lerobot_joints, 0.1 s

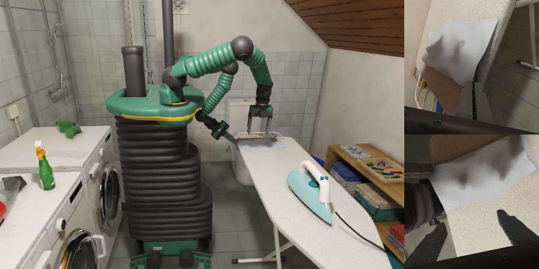R joints 25 61 53 102 -56 46 -38, 493 -61 1017, -1 14 -99, 100 2 0, 88. L joints -25 81 11 132 27 -85 -77, 398 75 896, 78 0 -63, -63 -12 -77, 2. Torso joints 822. Base. Camera 123 -1332 1524, 5 92 -38, 100 -5 0
{"right_j1.pos": 25.3, "right_j2.pos": 60.8, "right_j3.pos": 52.9, "right_j4.pos": 102.0, "right_j5.pos": -55.9, "right_j6.pos": 45.5, "right_j7.pos": -38.1, "right_grip.pos": 80, "left_j1.pos": -24.7, "left_j2.pos": 81.1, "left_j3.pos": 10.7, "left_j4.pos": 132.2, "left_j5.pos": 26.9, "left_j6.pos": -85.3, "left_j7.pos": -76.8, "left_grip.pos": 2, "t1.pos": 821.8, "forward.pos": 0.0, "left.pos": 0.0, "turn_left.pos": 0.0}

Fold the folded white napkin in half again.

{"right_j1.pos": 25.2, "right_j2.pos": 60.7, "right_j3.pos": 53.0, "right_j4.pos": 102.0, "right_j5.pos": -55.9, "right_j6.pos": 45.6, "right_j7.pos": -38.1, "right_grip.pos": 80, "left_j1.pos": -23.6, "left_j2.pos": 79.9, "left_j3.pos": 9.1, "left_j4.pos": 134.7, "left_j5.pos": 23.5, "left_j6.pos": -83.5, "left_j7.pos": -76.4, "left_grip.pos": 0, "t1.pos": 821.6, "forward.pos": 0.1, "left.pos": 0.0, "turn_left.pos": 0.0}
